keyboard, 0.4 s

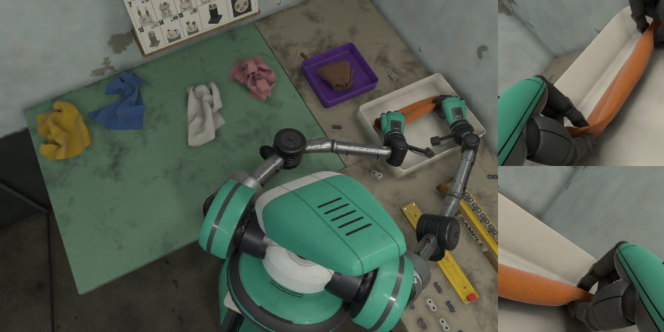R 659 1191 743, -7 76 64, -9 -65 76, 0, tips 14 38 125, 16 55 125, 6 44 67, -10 42 59, -22 40 54. L 488 1191 657, 8 91 40, -18 41 -89, 0, tips 16 -38 124, 17 -54 125, 7 -45 63, -10 -43 56, -22 -41 51. Base. Camera 2042, 0 92 39, 100 0 0

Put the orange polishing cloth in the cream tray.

R> d2 f2 s4 i1 q1 L> d2 f3 s4
